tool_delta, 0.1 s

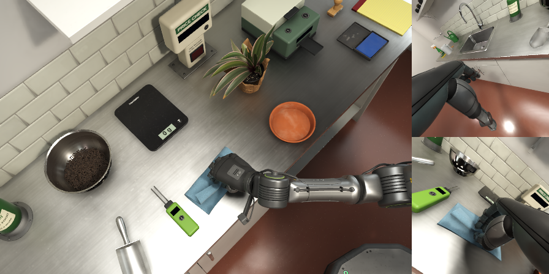R -37 1071 350, -17 98 14, -76 -22 61, 12, tips 18 42 147, 25 71 149, 5 72 149, -15 74 145, -34 74 131. L -79 884 -274, 0 100 0, 100 0 -2, 114, tips 18 13 147, 25 -124 148, 5 -124 149, -15 -125 145, -33 -123 122. Camera 2009, -7 90 42, 100 8 0

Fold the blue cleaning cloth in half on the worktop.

R500497499505500500523t499488502i499511500m499510500r500506499l501508499 L500500500500500500500
